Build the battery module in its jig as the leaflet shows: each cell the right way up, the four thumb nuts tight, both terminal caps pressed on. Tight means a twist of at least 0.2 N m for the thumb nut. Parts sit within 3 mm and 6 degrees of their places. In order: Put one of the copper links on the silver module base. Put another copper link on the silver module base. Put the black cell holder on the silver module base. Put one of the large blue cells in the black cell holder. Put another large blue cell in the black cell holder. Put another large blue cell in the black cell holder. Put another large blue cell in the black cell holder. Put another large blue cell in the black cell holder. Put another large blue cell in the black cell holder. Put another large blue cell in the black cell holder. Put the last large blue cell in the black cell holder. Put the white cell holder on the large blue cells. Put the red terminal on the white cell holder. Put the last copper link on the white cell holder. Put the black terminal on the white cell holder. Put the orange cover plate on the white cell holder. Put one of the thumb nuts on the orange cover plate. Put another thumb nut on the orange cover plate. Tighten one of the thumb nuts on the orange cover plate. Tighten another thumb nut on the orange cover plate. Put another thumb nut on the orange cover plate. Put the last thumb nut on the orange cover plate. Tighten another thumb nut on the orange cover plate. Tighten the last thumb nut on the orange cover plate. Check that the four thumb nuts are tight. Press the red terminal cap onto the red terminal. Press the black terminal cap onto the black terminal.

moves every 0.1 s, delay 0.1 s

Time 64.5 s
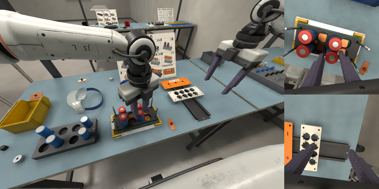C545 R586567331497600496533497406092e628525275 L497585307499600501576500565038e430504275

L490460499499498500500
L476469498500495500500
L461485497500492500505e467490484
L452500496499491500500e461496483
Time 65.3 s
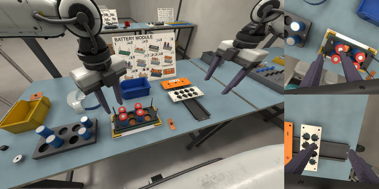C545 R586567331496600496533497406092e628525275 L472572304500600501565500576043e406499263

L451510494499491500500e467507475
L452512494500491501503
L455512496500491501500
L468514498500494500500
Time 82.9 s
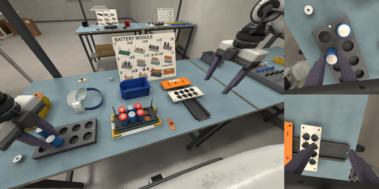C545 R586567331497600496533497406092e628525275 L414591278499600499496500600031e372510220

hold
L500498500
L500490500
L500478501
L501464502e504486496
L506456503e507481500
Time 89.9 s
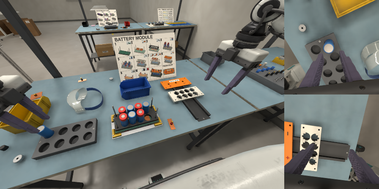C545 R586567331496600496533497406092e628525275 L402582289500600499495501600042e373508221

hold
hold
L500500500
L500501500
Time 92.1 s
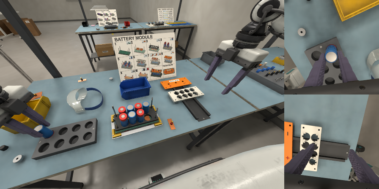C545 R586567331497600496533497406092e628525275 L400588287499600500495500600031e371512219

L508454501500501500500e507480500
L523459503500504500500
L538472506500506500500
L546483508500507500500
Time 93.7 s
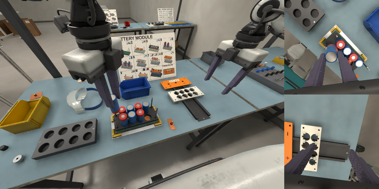C545 R586567331497600496533497406092e628525275 L476560301499600499533501594031e414485257

L553493509501507500500
L552500508500507500500
L546511506500507499500
L530528504501505499500e525511510
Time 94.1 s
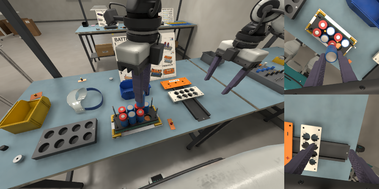C545 R586567331497600496533497406092e628525275 L500558304498600499543501590031e435486265

L515541503e512512509
L505537502
L501526500
L500513500
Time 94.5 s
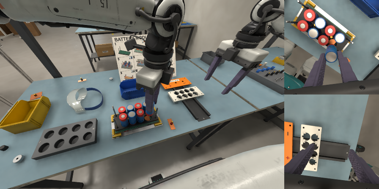C545 R586567331497600496533497406092e628525275 L506574305499600500546500589031e443492270

hold
hold
hold
R495506504 L499506503
R490513509500500500505 L499513506499500501500
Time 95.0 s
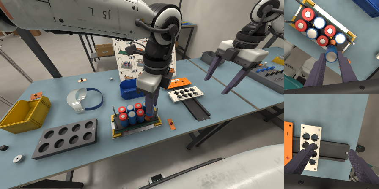C545 R586567331497600496533497406092e628525275 L506576305499600500546500589031e442493271

R483520515e492493512 L498515506
R478526518500500500503e489491516 L498513504
R475528518 L499511501
R474530517500500500504 L500510500
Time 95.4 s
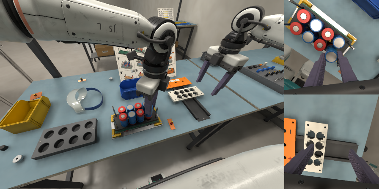C545 R579576337497600496533497406092e624523280 L506581308498600499546501589031e443497273

R474530519 L500509500
R475528519 L499508500
R480520515 L500508500
R487512509 L501505499500500500515
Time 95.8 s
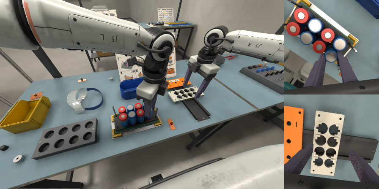C545 R568589345497600495533496406096e616522290 L505586308498600499546501589031e443498274

R493505504 L501501499500500500507
R498502501
hold
L500499500
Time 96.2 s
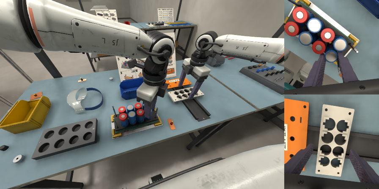C545 R564592347497600495533497406096e614522293 L506587307498600499546501589033e444499274

L500489499
L499476499
L495464499
L488458498
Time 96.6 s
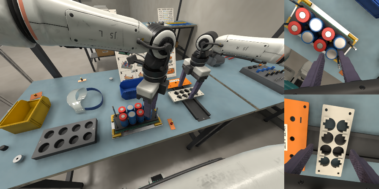C545 R564592347497600496533497406096e614522293 L506584307498600499546501589038e443497273

L471469494e473482486
L455486490e459486485
L448496489e452493485
L448500489e453497483
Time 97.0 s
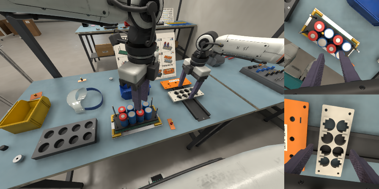C545 R564592347497600496533497406096e614522293 L494569305499600500546501589038e431490267

L449501487e454499480
L448501486e455501478
L446501486e454504474
L444501486e455507470
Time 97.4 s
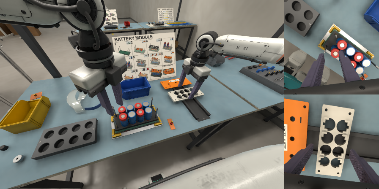C545 R564592347497600496533497406096e614522293 L471569299499600500546501589038e410489258

L443502486e457510468
L443503485e459512465
L445504486e463514464
L446504487e466517463
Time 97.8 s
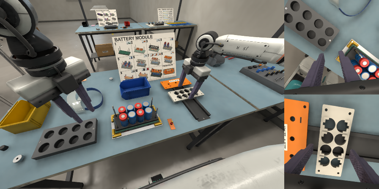C545 R564592347497600496533497406096e614522293 L446570293499600500546500589038e390493243

L446504487500500501500e471518463
L447504487e474519462
L448502487e479520465
L451501488e483519467
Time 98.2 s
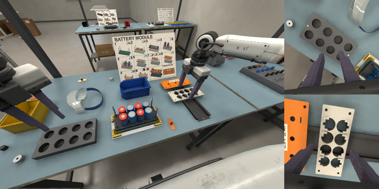C545 R564592347497600496533497406096e614522293 L425571287499600500546500589038e377502226

L461501491
L472501494
L485500497
L495500499499500500500
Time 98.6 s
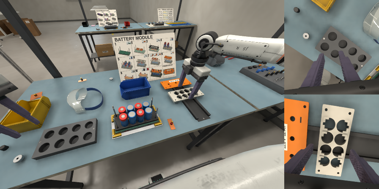C545 R564592347497600496533497406096e614522293 L405572283499600500546500589038e371509215

hold
hold
R498508499
R497516498
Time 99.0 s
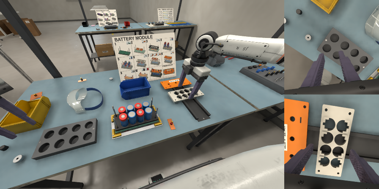C545 R564592347497600496533497406096e614522293 L404572282499600500546501589038e371510214

R498515498501500500500
R499509500
R501504500
hold
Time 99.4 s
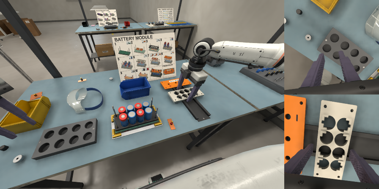C545 R563598347497600496533498406096e614524293 L404572282499600499546501589038e371510214

R500500500
R500500500500500500474
hold
hold
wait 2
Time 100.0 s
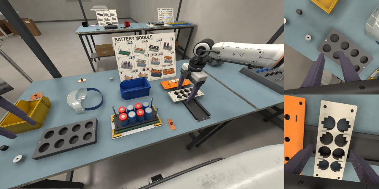C545 R563598347497600496533498406094e614524293 L404572282499600499546501589038e371510214

hold
R500498500
R499489499
R498477498
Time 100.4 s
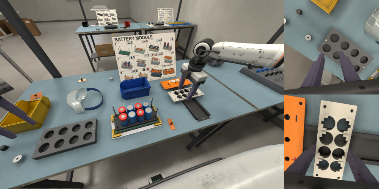C545 R563597347497600496533498406080e614524293 L404572282499600499546501589038e371510214

R492464495
R484457491e494483502
R475459486e491481504
R469467481e488483506
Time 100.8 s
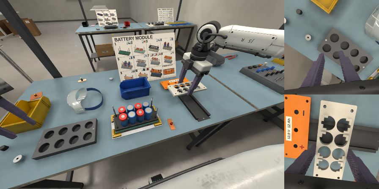C545 R558582344497600497533498406080e613520293 L404572282499600499546501589038e371510214

R462477477
R456484476
R454488475
R454490474
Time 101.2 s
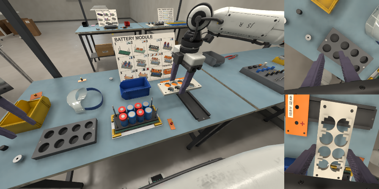C545 R541572334497600497533498406080e606513297 L404572282499600499546501589038e371510214

R453490474e472483512
R453490473e468481511
R451490473e465484511
R450490474e461485510
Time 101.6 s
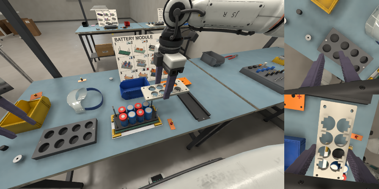C545 R523568323497600497533498406080e593506302 L404572282499600499546501589038e371510214

R451491474e459485508
R452494473e458487506
R454501474e459492505
R459508477e462496504
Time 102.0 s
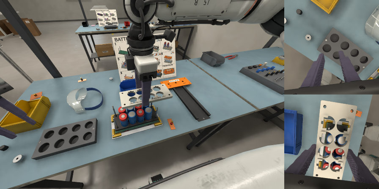C545 R498565310497600497533498406080e575499306 L404572282499600499546501589038e371510214

R475514485e477501503
R491517494
R500512499
hold
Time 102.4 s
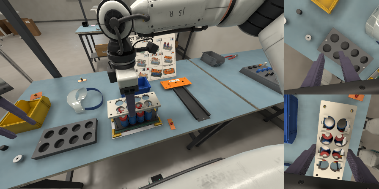C545 R489571304497600496533498406080e563499308 L404572282499600499546501589038e371510214

hold
R500500500
hold
R502502500
R503505500
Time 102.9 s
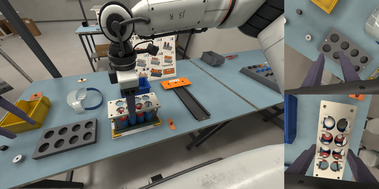C545 R489571304497600496533498406080e563500308 L404572282499600499546501589038e371510214

R503508500
R502509500
R501512500
R502515500
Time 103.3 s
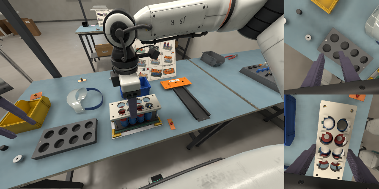C545 R490574304496600496533498406080e564501309 L404572282499600499546501589038e371510214

R502513500
R502510500
R502509500
R502506500500500499514
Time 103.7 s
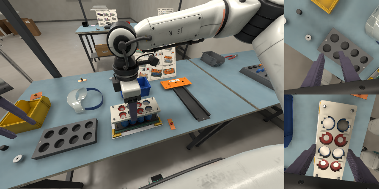C545 R490579304496600497533498406080e564503310 L404572282499600499546501589038e371510214

R503503500500500499512
hold
hold
hold
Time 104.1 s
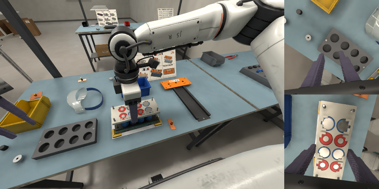C545 R490581304496600497533498406083e564504310 L404572282499600499546501589038e371510214

hold
R499498500
R500489501
R503479501
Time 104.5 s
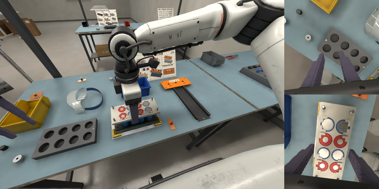C545 R491581304497600496533498406092e564504310 L404572282499600499546501589038e371510214

R518473499
R534473497e536489490
R544478494e544492487
R547482491e547497485
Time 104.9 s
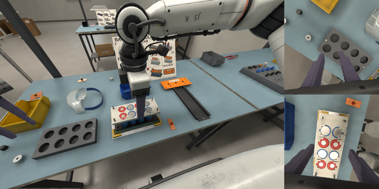C545 R498570304496600497533498406092e573500307 L404572282499600499546501589038e371510214

R549485492e549503483
R552486493e550507480
R553486493499500499500e549510477
R550487493e544512476
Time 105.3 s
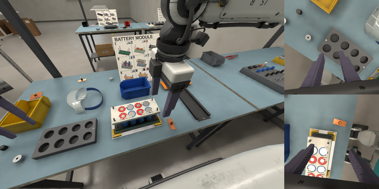C545 R520563301496600497533499406092e595500299 L404572282500600499546501589038e371510214

R538490496499500499500
R525493498
R513497499
hold
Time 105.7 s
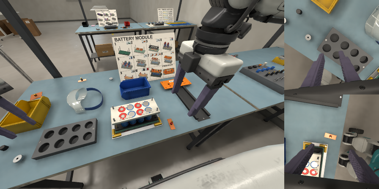C545 R537558299496600496533498406092e610506290 L404572282499600500546501589038e371510214

hold
hold
B504500501
B516500504
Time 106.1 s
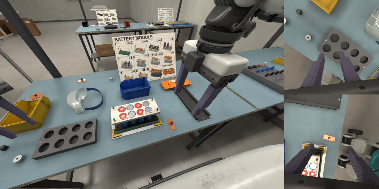C545 R538558299496600496533497406092e611506290 L404572282499600499546501589038e371510214

B529500506
L499502503500500500500 B534500507
L500501501 B528500506
B513500502
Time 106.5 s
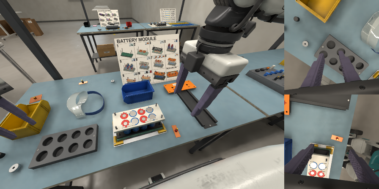C545 R538558299497600496533497406092e611506290 L404572282499600500546501589038e371510214

B501500490
B498500472
R502500499 L501499501 B499500456
B500500446
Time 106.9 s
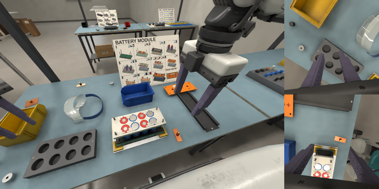C545 R538558299497600496533497406092e610506291 L404572282499600500546500589038e371510215

B500500444
B500500450
B500500464
B500500483
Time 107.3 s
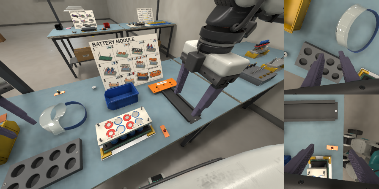C545 R538558299496600496533497406092e611506290 L404572282499600500546501589038e371510215

R499500500 L499501499
hold
hold
R500500501
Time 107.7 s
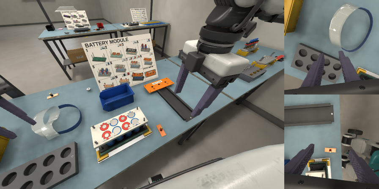C545 R538558299496600496533497406092e611506290 L404572282499600500546501589038e371510214

hold
hold
R497507499500503499493 L489500497
R493516497500507497476 L477500494
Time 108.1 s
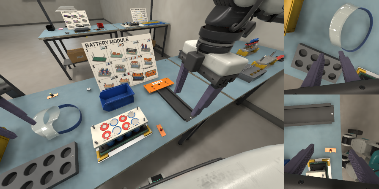C545 R538558299497600496533497406092e611506290 L404572282499600500546501589038e371510214

R489526493499511495500 L462499490
R487533491499514494461 L452499486
R485537492500516493500 L448500484
R484538493501516493484e466495520 L449500484
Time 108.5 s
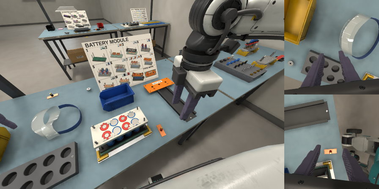C545 R534569296503600495517494402051e603505296 L389572278500600500546500589038e368517205

R484538494501516493500e464498520 L460501488
R485536495501515494493e465502519 L473501492
R488528496501512496500 L486500496
R490518497501508497500
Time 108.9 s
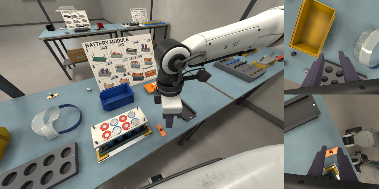C545 R527584294512599494495495400028e587505305 L373572273500600500546500589038e367523198

R494509498
hold
hold
hold
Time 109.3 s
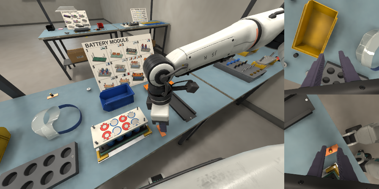C545 R524591292516599494485496401028e581506308 L370572272499600500546500589038e367523197

R500507501
R500515501
R500518501
R501518502
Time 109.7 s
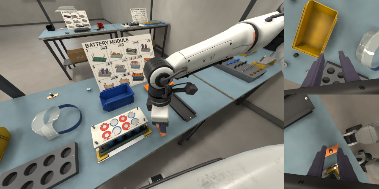C545 R523594293515599494485496401028e581507308 L370572272499600500546501589038e367523197

R500513502
R500508501
R500504500
hold
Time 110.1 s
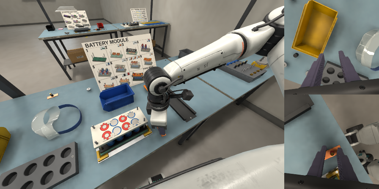C545 R524600293515599494486496401028e580511310 L370572272499600500546501589038e367523197

hold
R500500500500501500472
hold
hold
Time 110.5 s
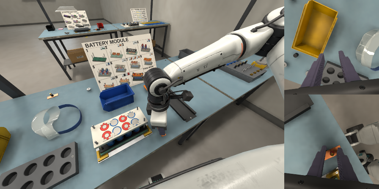C545 R524600293515599494485496401028e579511310 L370572272499600500546501589038e367523197

hold
hold
hold
R500498500
R499488500
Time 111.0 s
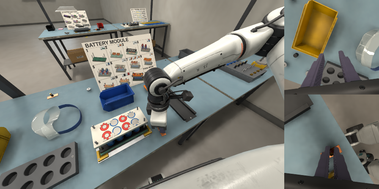C545 R524600293515599494485496401011e580511310 L370572272499600500546501589038e367523197

R499476500
R497461499e504478490
R493449499500499500500
R486446498
